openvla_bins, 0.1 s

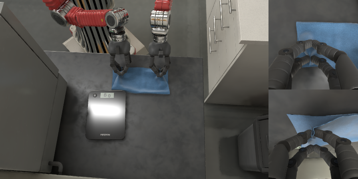R -58 -86 1094, 4 83 56, 100 1 -9, 0, tips 18 -7 147, 18 8 147, -18 5 148, -18 -5 148. L 110 -78 1083, 3 83 55, -100 0 5, 0, tips 18 2 147, 18 -6 148, -18 -13 146, -18 1 147. Camera 1040, -5 -35 -94

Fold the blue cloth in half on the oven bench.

127 129 128 128 128 128 0 128 127 129 128 130 129 128 130 129 128 126 129 129 128 128 128 128 128 0 128 130 129 128 127 130 128 126 130 128 129 130
